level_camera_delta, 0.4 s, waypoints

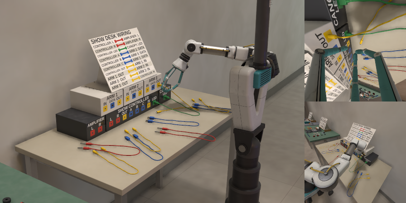R 79 805 2348, -51 85 -11, 38 11 -92, 20, tips 0 -35 199, 6 3 200, -6 3 200. Base. Camera 940, 0 35 94, 100 -1 0

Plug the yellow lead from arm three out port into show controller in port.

R481576476500470500499t500500499i500500500m500500499 B500500500
